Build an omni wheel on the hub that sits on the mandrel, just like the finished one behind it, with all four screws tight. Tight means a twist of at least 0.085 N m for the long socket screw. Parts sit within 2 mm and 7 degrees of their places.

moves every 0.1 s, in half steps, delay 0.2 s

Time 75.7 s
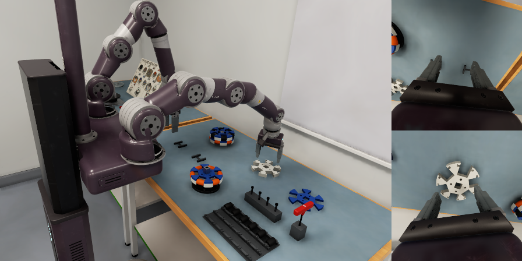C524 R587655520509597520410499544080e529571473 L474632545501600499443501582070e449511532

R499504498
hold
hold
hold
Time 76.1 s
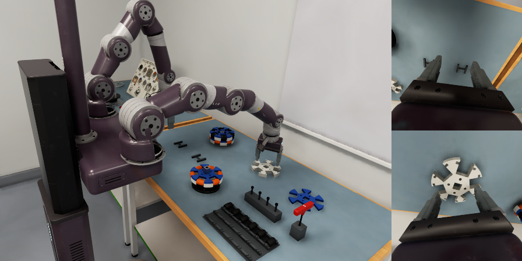C524 R588658521511597522410500544080e529573473 L472631548500600500443500582070e448510533

hold
hold
hold
R497498499
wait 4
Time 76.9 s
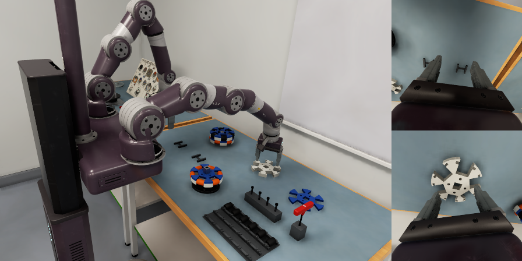C524 R588658521511597522410500544080e529573473 L472631548500600500443500582070e448510533

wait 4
R496518500
R495538503500498500500
R497542502
R497532499
R497516499
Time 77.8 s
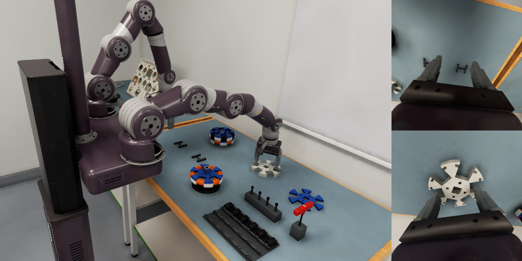C524 R587665521510597522410500543080e530579473 L472631548500600500443500582070e448510533

hold
hold
R499496498500500500460
R499498498500500500460
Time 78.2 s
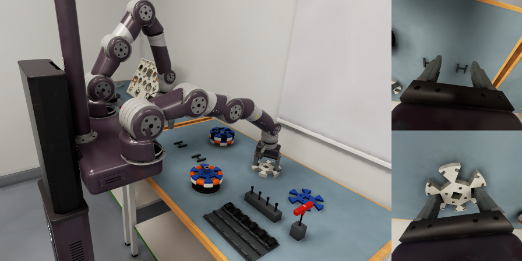C524 R587667522510597522410500543080e530581473 L472631548500600500443500582070e448510533

R499498498500500500460
R497498499500500500490
R497498499500500500490
R497498499500500500490
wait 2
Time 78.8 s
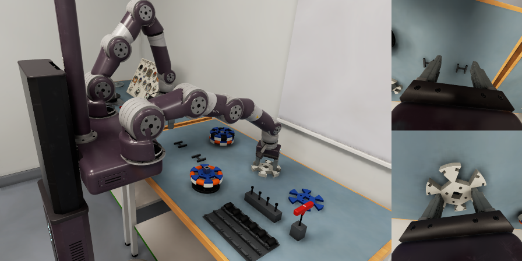C524 R587667522510597522410500543066e530581473 L472631548500600500443500582070e448510533

R498498497
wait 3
R497478499
R494460497499500498500
R480452486491502492500
R459456473481504488500
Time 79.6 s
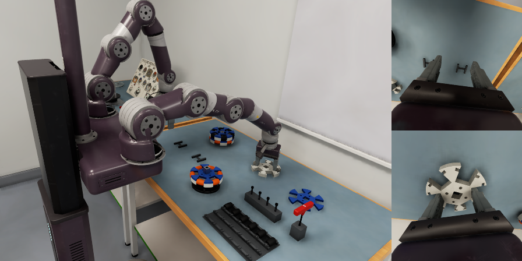C524 R587664521510597522410500543066e529576473 L472631548500600500443500582070e448510533

R427456461485502490500
R401458451
R388458444498498501500
R387458443
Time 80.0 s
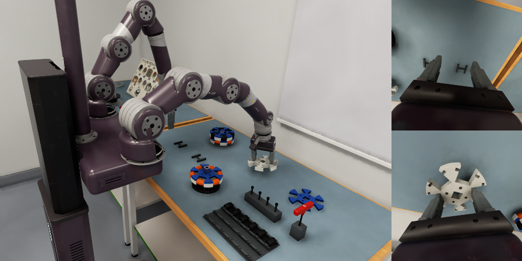C524 R577656515518597514411511544066e520555472 L472631549500600500443500582070e448510533

R388460444500500504500e437422467
R389462446e434432461
R389462446499498503500
R388460444501498502500
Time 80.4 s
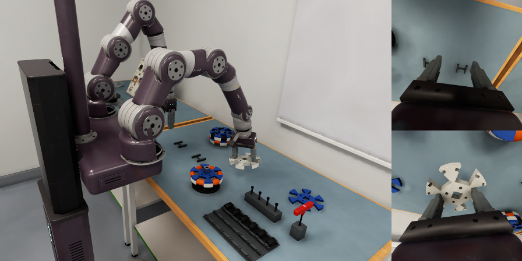C524 R553647504518597515411510544066e506537465 L472631548500600500443500582070e448511533

R388460444502498503500
R392466449503498505500
R409490457506498510500
R433512471510498513500
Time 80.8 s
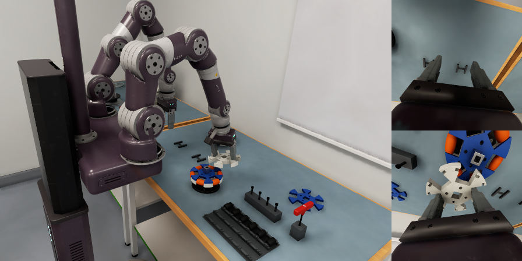C524 R530639492517597517410509543066e491524455 L472631548500600500443500582070e449511533

R464522486508498509500e490520483
R487522494503500505500
hold
R497502499
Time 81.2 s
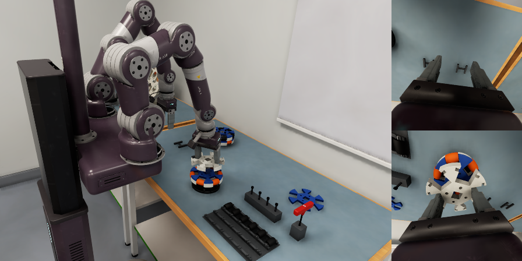C524 R518642487511597522409501542066e488526451 L472631548500600500443500582070e449511533

R498498501
hold
hold
hold
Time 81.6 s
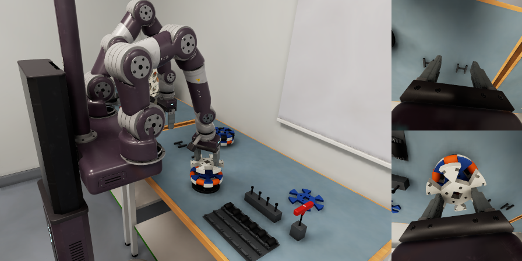C524 R518643487510597522409500542066e488526451 L472631548500600500443500582070e449511533

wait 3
R497500499500498500500
R498504501501496502500
R500506500e506508503
R500508500e507506505
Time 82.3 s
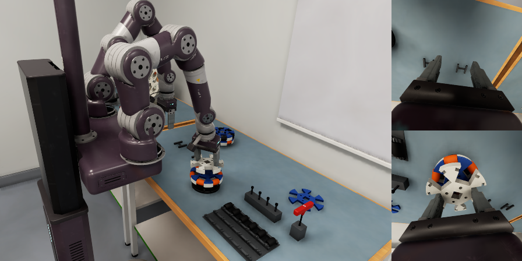C524 R518643488510597522409500541066e488527451 L472631548500600500443500582070e449511533

R497510499e505510504
R496512498e502510503
hold
R499502498
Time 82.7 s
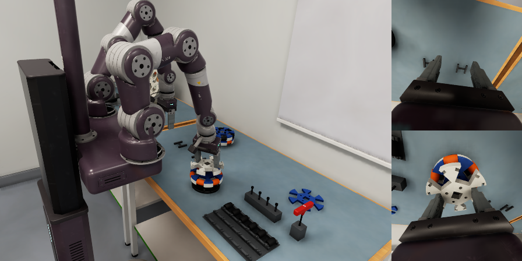C524 R518646488509597522409499541066e489529452 L472631549500600500443500582070e449511533

hold
hold
R499510498
R497522499
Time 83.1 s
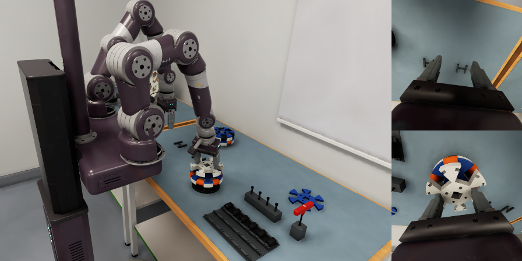C524 R518647488509597522409499541066e490529452 L472631548500600500443500582070e449511533

R497522499
R499514498
R499506498
hold
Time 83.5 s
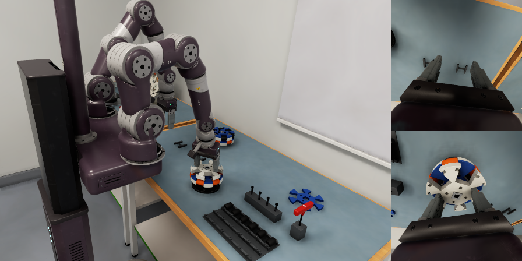C524 R518651488509597522409499541066e490534453 L472631548500600500443500582070e448511533

hold
hold
R497500499500500500510
R497500499500500500509
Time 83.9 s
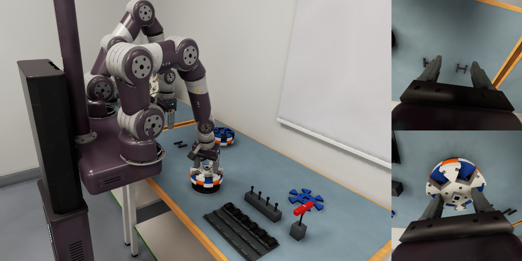C524 R518652488509597522409500541066e490534453 L472631548500600500443500582070e449511533

hold
hold
R499496498
R499482498
R499468498
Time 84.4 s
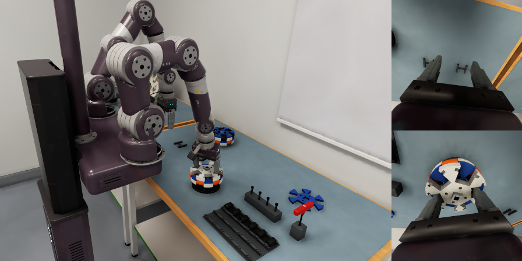C524 R518652488509597522409500541075e490534453 L472631549500600500443500582070e449511533

R499462498
R501466495500500500460
R513480474498504501460
R530496451495510503466
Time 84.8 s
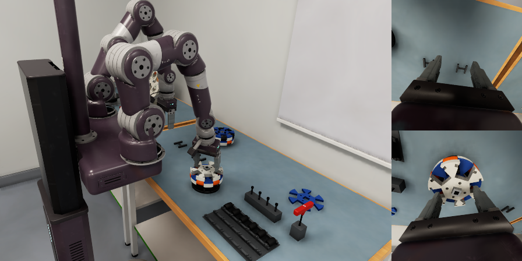C524 R518645488510597523409500541075e489528452 L472631548500600500443500582070e449511533

R546506423493516504500e538494483
R557508406492520502500e550496474 Le500500500
R562510395490520503500
R561510394490520503500
